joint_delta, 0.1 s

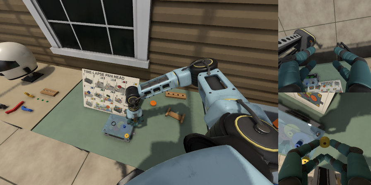R joints 84 48 -110 115 -97 71 -4, 368 -155 104, -12 3 -99, -32 -95 1, 18, tips 19 -17 130, 19 17 130, -19 5 127, -19 -7 127. L joints 96 120 -68 126 -76 113 44, 236 473 371, 0 0 -100, 82 57 0, 40, tips 19 28 131, 19 -28 131, -19 -28 131, -19 27 131. Torso joints 797. Base. Head -30 48. Camera 121 -38 676, 58 -34 -74, -50 -87 0

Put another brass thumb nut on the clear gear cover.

R507466510470518515405485t500511496i500482493m500493496r500507497 L500500500500501500500501t500500500i500500500m500500500r500501500 B500500500
